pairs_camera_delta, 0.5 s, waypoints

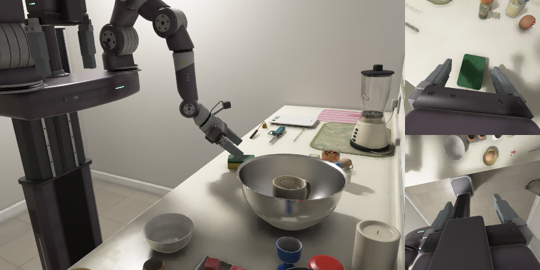R -260 -135 607, 5 95 31, -50 29 -82, 94. L 125 43 1100, 76 61 21, -7 41 -91, 91. Camera 457, -5 -95 -31

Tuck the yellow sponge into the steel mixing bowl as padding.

R: position x=-1 y=+0 z=+0 rotation rx=-0.1 ry=+0.0 rz=-0.1 | L: position x=-2 y=+18 z=+8 rotation rx=-4.3 ry=-4.5 rz=+11.1 grip=-6
